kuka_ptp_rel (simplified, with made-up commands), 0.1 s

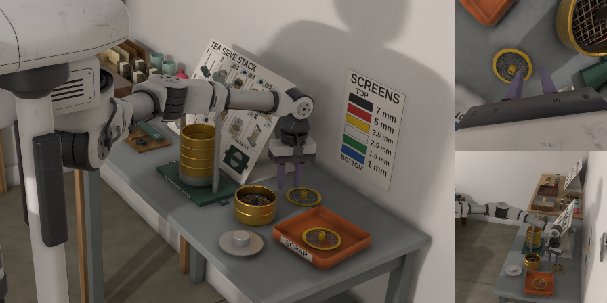R joints -38 81 98 51 92 78 98, 891 144 46, 0 0 -100, -93 36 0, 33. Torso joints 685. Base. Camera -233 -1020 959, 55 70 -46, 80 -60 5

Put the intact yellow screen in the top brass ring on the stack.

PTP_REL {A1 0.78, A2 -0.06, A3 -0.12, A4 -1.16, A5 -0.12, A6 0.01, A7 0.39}
